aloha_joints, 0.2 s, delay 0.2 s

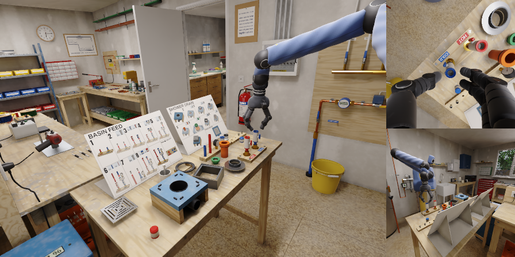R joints 46 133 -69 108 -66 20 83, 175 -916 153, 2 -5 -100, 99 -11 3, 41, tips 0 -32 176, 15 30 178, -15 32 178. Torso joints 636. Base. Camera 639 89 560, -10 -93 -35, -99 14 -7
[0.798, 2.329, -1.196, 1.892, -1.144, 0.353, 1.443, 0.27, 0.000, -0.032, 0.176, 0.015, 0.030, 0.178, -0.015, 0.032, 0.178, 0.636, 0.000, 0.000, 0.000]

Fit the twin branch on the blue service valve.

[0.683, 2.307, -1.116, 1.819, -1.127, 0.424, 1.003, 0.26, 0.000, -0.032, 0.176, 0.015, 0.030, 0.178, -0.015, 0.031, 0.178, 0.636, 0.000, 0.000, 0.000]
